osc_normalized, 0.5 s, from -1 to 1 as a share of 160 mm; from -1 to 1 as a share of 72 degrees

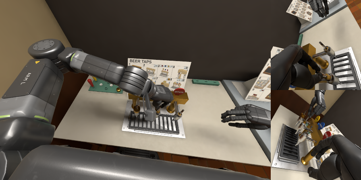R 252 -387 222, 14 38 -91, 31 86 40, 26, tips 15 26 124, 24 67 126, 7 68 126, -10 40 66, -21 39 60. L 279 -85 247, 4 -8 -100, -34 94 -9, 0, tips 16 -36 124, 16 -54 126, 6 -45 65, -11 -42 58, -22 -42 52. Base. Head 7 52. Camera 75 6 627, 60 8 -80, 12 -99 0

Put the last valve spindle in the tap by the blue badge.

[0.000, 0.000, 0.000, 0.000, 0.000, 0.000, 0.45, 0.000, 0.000, 0.000, 0.000, 0.000, 0.000, 0.000, 0.000, 0.000, 0.000, 0.000, 0.000, 0.000, 0.000, 0.000, 0.001, 0.004, -0.042, 0.000, 0.000, 0.000, 1.00, 0.000, 0.000, 0.000, 0.000, 0.000, 0.000, 0.000, 0.000, 0.000, 0.000, 0.000, 0.000, 0.000, 0.000, 0.000, 0.000, 0.000, 0.000, 0.000, 0.000]
